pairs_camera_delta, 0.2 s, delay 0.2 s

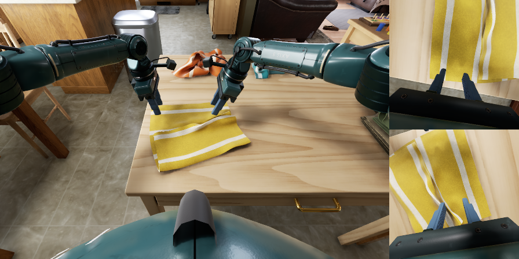R 70 -78 639, -34 63 70, 0 -74 67, 40. L -125 -78 638, 18 66 73, 0 74 -67, 40. Base. Head 0 48. Camera 1282, 0 -67 -74

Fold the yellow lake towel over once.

R: position x=-5 y=-13 z=-5 rotation rx=+0.1 ry=+0.0 rz=+0.0 grip=+1 | L: position x=-5 y=-12 z=-5 rotation rx=+0.0 ry=-0.1 rz=+0.0 | base forward=+0 left=+0 turn_left=+0.0 | head pan=+0.1 tilt=+0.0
